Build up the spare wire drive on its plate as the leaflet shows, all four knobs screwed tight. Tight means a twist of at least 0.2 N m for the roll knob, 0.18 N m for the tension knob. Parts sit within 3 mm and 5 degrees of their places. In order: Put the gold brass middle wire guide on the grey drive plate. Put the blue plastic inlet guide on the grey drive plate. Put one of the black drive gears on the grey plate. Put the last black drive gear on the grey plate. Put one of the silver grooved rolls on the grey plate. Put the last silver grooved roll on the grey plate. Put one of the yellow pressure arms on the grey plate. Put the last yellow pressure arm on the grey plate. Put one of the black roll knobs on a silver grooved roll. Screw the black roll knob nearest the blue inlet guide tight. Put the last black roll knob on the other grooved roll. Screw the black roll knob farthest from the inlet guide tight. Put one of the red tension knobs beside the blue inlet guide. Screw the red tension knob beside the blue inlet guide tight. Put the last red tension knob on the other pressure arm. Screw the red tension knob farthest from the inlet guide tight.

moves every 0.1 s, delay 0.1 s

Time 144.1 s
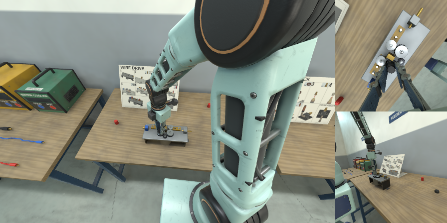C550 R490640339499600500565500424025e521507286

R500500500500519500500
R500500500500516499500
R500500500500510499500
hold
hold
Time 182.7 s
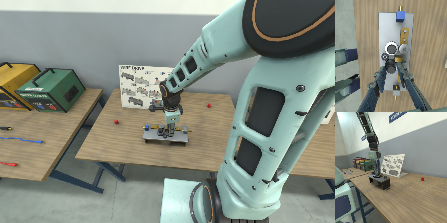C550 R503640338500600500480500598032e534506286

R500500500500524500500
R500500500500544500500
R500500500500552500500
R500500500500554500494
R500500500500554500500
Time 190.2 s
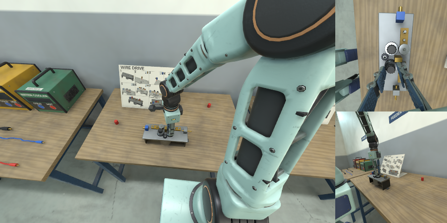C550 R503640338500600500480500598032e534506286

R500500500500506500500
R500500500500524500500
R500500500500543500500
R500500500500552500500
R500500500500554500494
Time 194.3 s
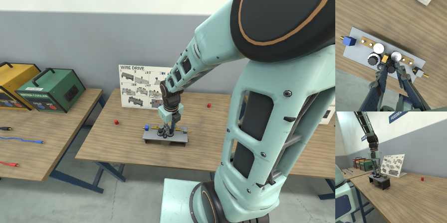C550 R503640338500600500582500558024e529505284

R500500500500500500508
R500500500500500500500
hold
hold
R500500500500485500500
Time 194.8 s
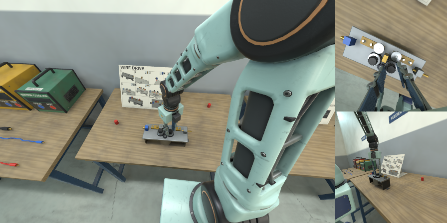C550 R503640338500600500581500558033e529505284

R500500500500463500500
R500500500500449500500
R500500500500446500467
R500500500500461500500
R500500500500484500500
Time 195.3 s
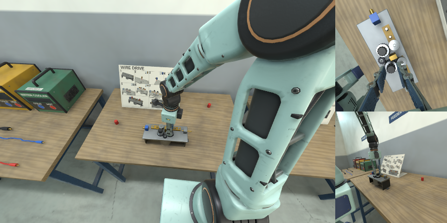C550 R503640338500600500520500598029e532506285

R500500500500503500500
R500500500500517500500
R500500500500522500500
R500500500500522500500
R500500500500520500500
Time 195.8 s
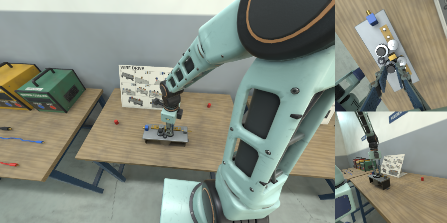C550 R503640338500600500535500594025e532506285

R500500500500518500500
R500500500500512500500
R500500500500505500500
hold
hold
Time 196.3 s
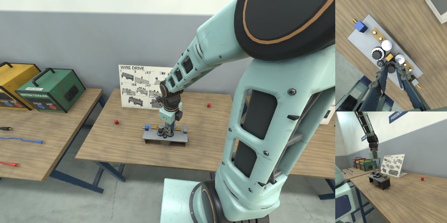C550 R503640338500600500555500583024e531505285

hold
R500500500500508500500
R500500500500517500500
R500500500500520500500
R500500500500518500500
R500500500500512500500
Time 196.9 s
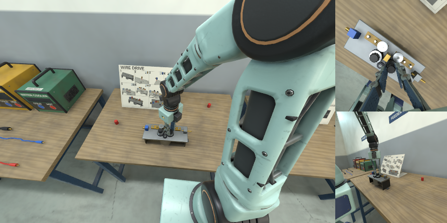C550 R503640338500600500572500569024e530505284

hold
hold
hold
hold
R500500500500501500511
hold
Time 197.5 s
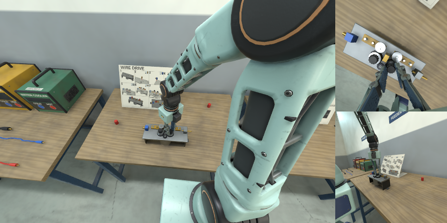C550 R503640338500600500577500564024e530505284

hold
hold
R500499500
hold
R500493500
R501484501
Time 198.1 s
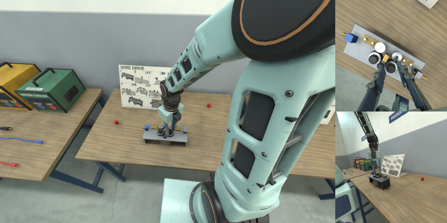C550 R503640338500600500577500564035e530505284

R509476508500497500500
R521474521500493500500
R533482532499490500506
R540496539499488500500
R544507543500487500500
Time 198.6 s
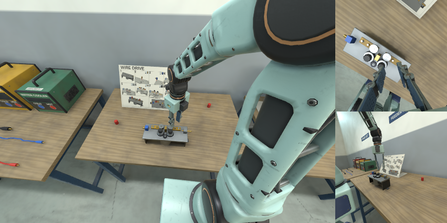C550 R512629346500600500571500571037e533504281

R545512543500486500500
R544513541501486500500
R544513542501486499500
R544513542501487499500
R544513543501487500500
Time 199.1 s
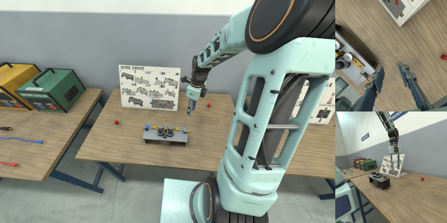C550 R536634369499600499550501587041e542512299

R544514543501486500500
R544514542501486500500
R543514542501487499500
R544515543502487499500
R541519541502487500500
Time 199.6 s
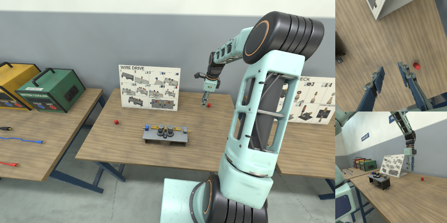C550 R561641392499600499526501596041e555528317

R537525537501488500500
R528528528501491499500
R514527515
R503518505502499499500
R499508501
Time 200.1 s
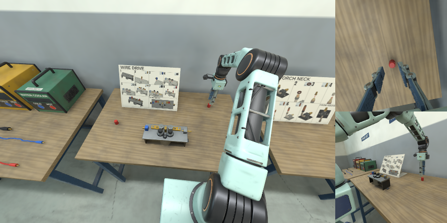C550 R578654408499600499508501600041e565549330

hold
hold
hold
hold
R500507500
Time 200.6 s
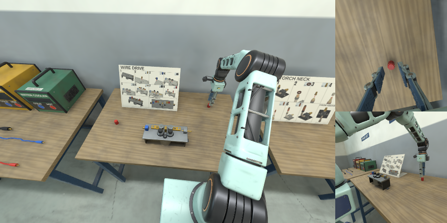C550 R578656409500600500508500600041e565550330

R500514500
R500517500
R500515500
R500508500
hold
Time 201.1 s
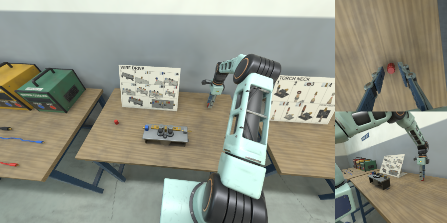C550 R578663409500600500508500600041e565553332

R499500500
R499500500500500500460
R500500500500500500460
R500500500500500500460
hold
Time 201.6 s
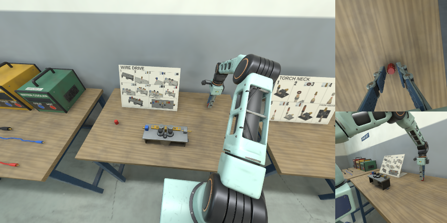C550 R578663409500600500508500600027e565553332

hold
hold
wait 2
R500490500
R500478500
R498462498
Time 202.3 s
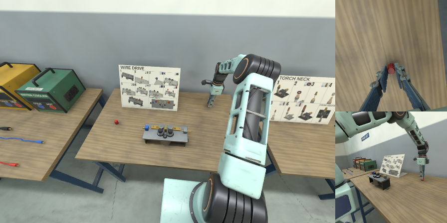C550 R578662409500600500508500600022e565552331

R494451496
R484448490
R473453484
R462466478
R455478473
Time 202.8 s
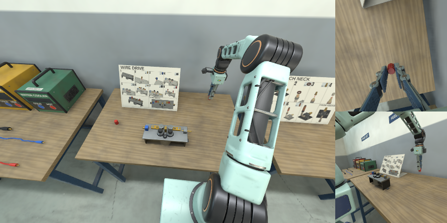C550 R571637404500600501508499600022e560536323

R452488470
R450494469
R449497469
R449498469
R449498468
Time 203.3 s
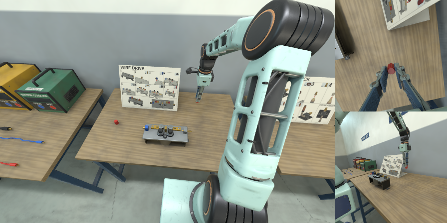C550 R544631388501600501508499600022e549520310

R450498469
R449497469
R449497469
R450498469
R450498469
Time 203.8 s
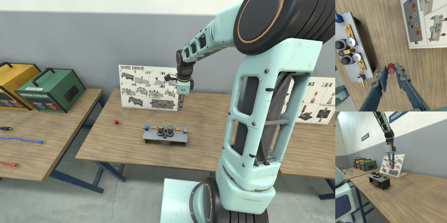C550 R516629371500600501508499600022e538512300

R449498469
R450499470
R452501471
R456504473
R469509480
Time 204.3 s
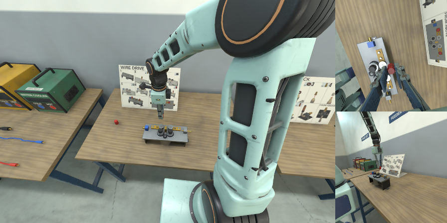C550 R488629354500600500508500600022e528509294

R482512489
R493510496
R499507500
R500506500
R500506500
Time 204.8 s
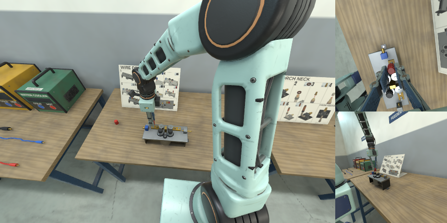C550 R479634348500600500508500600022e524511295

hold
hold
hold
R500501500
R500503501
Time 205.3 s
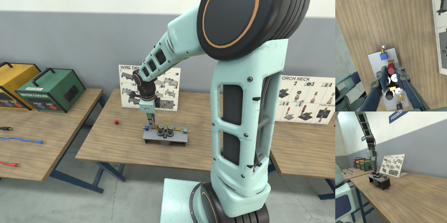C550 R479635348500600500508500600022e524511296

R500505501
R500504501
R500503500
R500503500
R500503500
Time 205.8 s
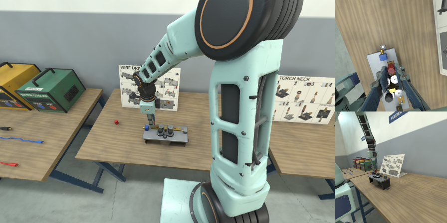C550 R479637348500600500508500600022e523512297

R500502500
R500502500
R501502500
R501502500
R500502500
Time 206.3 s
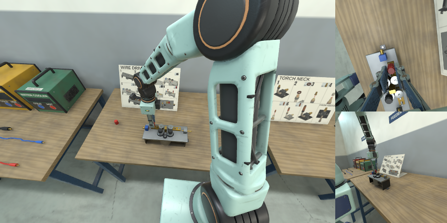C550 R479639348500600500508500600022e523512298

R500503500
R500500500
hold
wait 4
R500500500500521500504
R500500500500543500500
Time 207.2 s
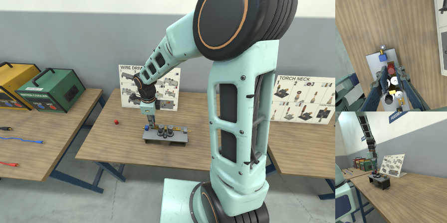C550 R479639348500600500508500600022e523512298

R500500500500550499500
R500500500500550499500
R501500500500550500500
R501500500500550500500
R500500499500550499500
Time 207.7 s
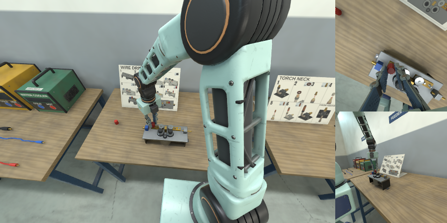C550 R479639348500600500583500555022e518512295

R500500499500550499500
R500500499500550500500
R500500499500551500500
R500500499500551499500
R500500499500551499500
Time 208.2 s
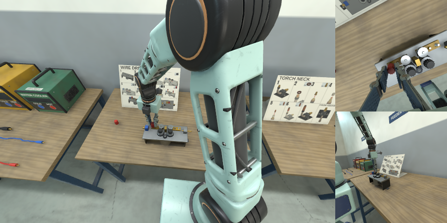C550 R479639348500600500593500463022e513511292

R500500500500550500500
R499500500500550500500
R499500500500550499500
R499500500500551499500
R499500500501551500500
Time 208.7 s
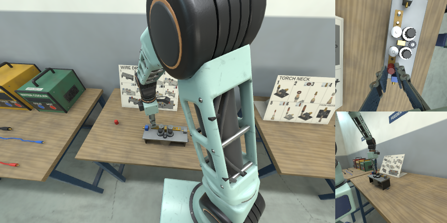C550 R479639348500600500522500402022e508512289

R500500500501548500510
R500499501500530500507
R500499501500506500500
R501500500500478500500
R500500500500456500500
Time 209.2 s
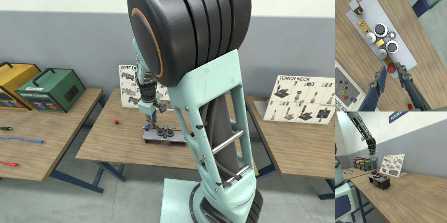C550 R479639348500600500460500408029e504512287

R500500500500447500500
R500500500500445500500
R500500500500445501500
R500500500500445501500
R500500500500446500500
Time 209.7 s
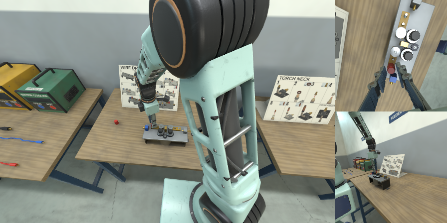C550 R479639348500600500552500415029e510512290

R500500500499445500500
R500499500499445500500
R500500500500446501500
R500500500500445501500
R500500500500445500500
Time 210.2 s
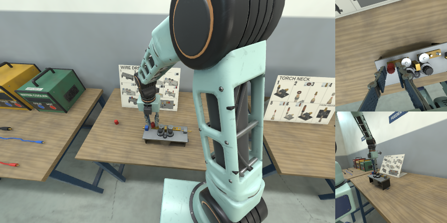C550 R479639348500600500600500502029e515511293

R499500500500446500500
R500500500500445500500
R500500500500446500500
R500500499499445500500
R500500500499445500500
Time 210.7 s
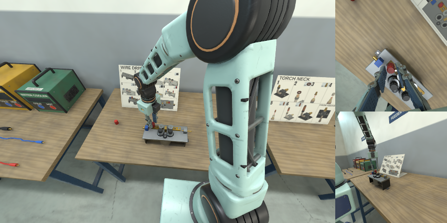C550 R479639348500600500548500588029e521512296

R500500501500446501500
R500500500500446501500
R500500499500445500500
R499500500500446500500
R499500500500445501500
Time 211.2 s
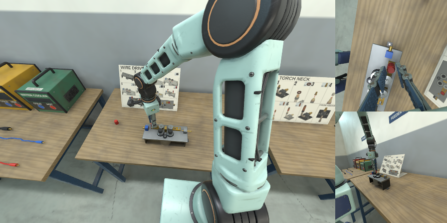C550 R479639348500600500448500585029e527513301

R500500500500445501500
R501500500500450500500
R500500500500468500500
hold
hold
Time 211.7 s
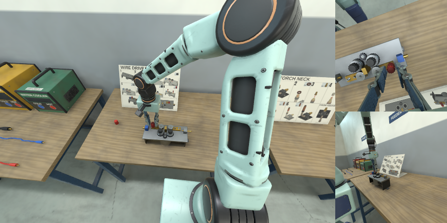C550 R479639348500600500401500512029e534516305

R500500500500500500500
hold
R500500500500500500488
R500500500500501500500
R500500500500506500500
R499500500500525500500
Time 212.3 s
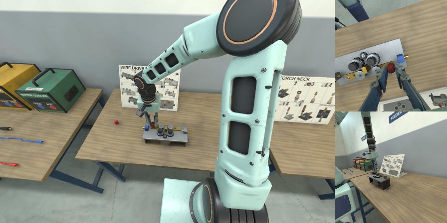C550 R479639348500600500401500513022e534516305

R499500500500544500500
R499500500500553500494
R500500500500555499500
R500500500500555499500
R500500500500554499500
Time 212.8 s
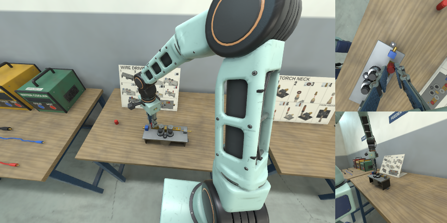C550 R479639348500600500446500584022e528514302

R500500500500553500500
R500500500500552500500
R500500500500540499500
R500500500500525499500
R500500500500519500500
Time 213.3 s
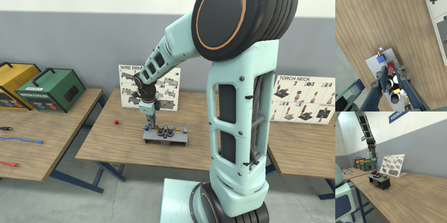C550 R479639348500600500530500595022e522512298

R500500500500518500500
R500500500500518500500
R500500500500520500500
R500500500500533500500
R500500500500547500500
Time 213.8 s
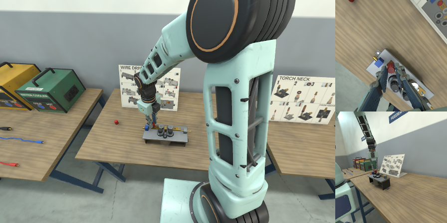C550 R479639348500600500564500576022e520512296

R500500500500553499500
R500500500500554499500
R501500500500554500500
R501500500501555500500
R500500500500554499500
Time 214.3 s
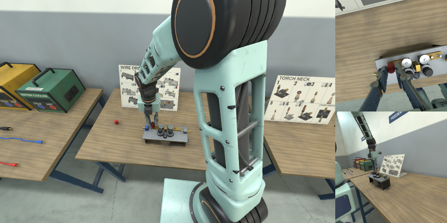C550 R479639348499600500599501486022e515511293

R501500500500554499500
R501500500500554499500
R501500500500555499500
R501500500500555499500
R500500500501554499500
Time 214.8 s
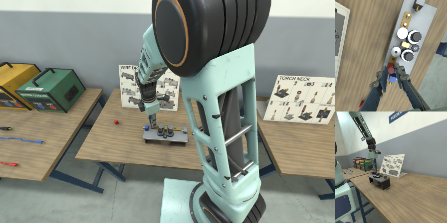C550 R479639348500600499537500407022e510512290

R500500500501554499500
R501500500500550500510
R501500501500532500508
R500500501501509499500
R499500500501479500500
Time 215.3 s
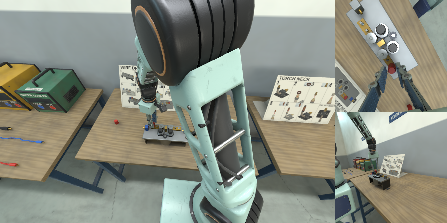C550 R479639348500600500460499409030e505512287

R500500499500456500500
R501500500499447500500
R499500500499445500500
R499500500500445501500
R500500500500444501500
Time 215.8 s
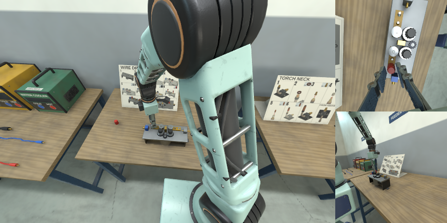C550 R479639348500600500543500410030e509512289

R500500500500445500500
R500499500500445500500
R500499500500446500500
R500500500499446500500
R500500500499445500500
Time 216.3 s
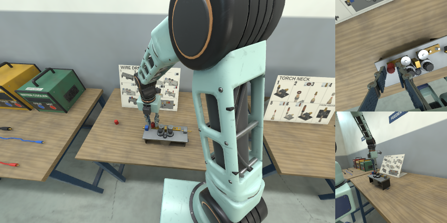C550 R479639348500600500600500492030e514511292

R500500500500446501500
R500500500500445501500
R500500500500445500500
R499500500499445500500
R500500499499446500500
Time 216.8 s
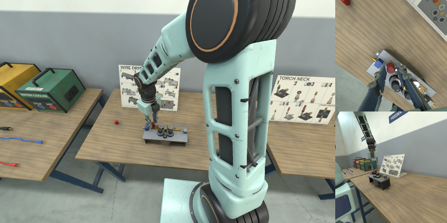C550 R479639348500600500557500582030e520512296

R500500500500445501500
R500500500500446501500
R500500500500446500500
R500500500500445500500
R500500500500445500500e509503506
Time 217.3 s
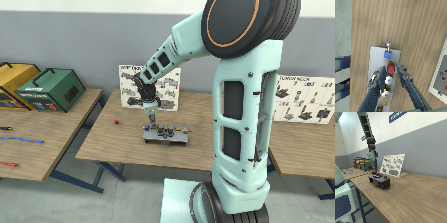C550 R479639348500600500457500590030e526513300

R500500500500445501500
R499500500500445501500
R500500500500450500500
R500500500500469500500
hold
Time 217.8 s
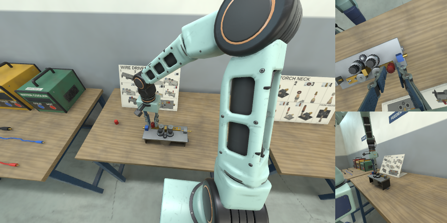C550 R479639348500600500401500515030e533515304

R500501500500499500500
hold
R500500500500500500487
R500500500500501500500
R500500500500506500500
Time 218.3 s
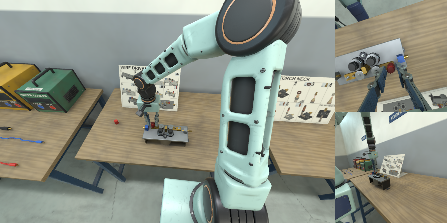C550 R479639348500600500401500511027e533515305

R500500500500525500500
R499500500500544500500
R499500500500553500493
R500500500500554500504
R500500500500554500500
